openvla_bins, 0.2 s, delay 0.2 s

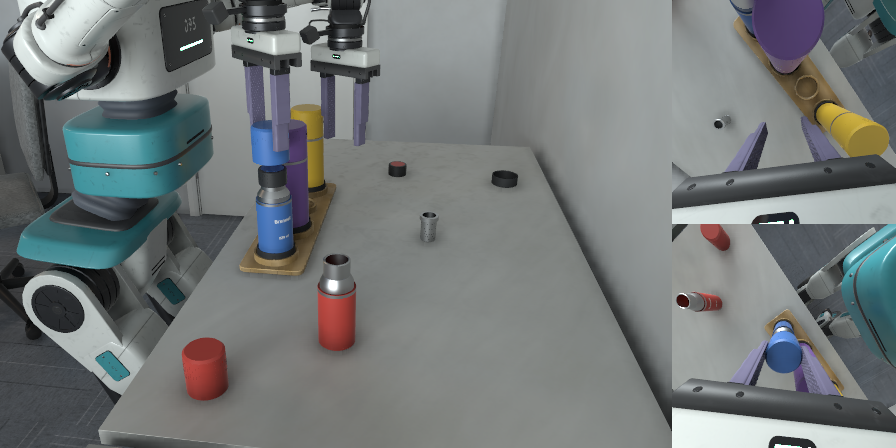R -106 -138 937, 0 90 43, -60 -34 72, 59. L 16 -172 1138, 0 90 43, -77 -27 57, 63. Base. Camera 501, 0 -90 -43

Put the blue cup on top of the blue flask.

129 141 134 128 128 128 97 128 128 128 128 128 128 125 128 128 128
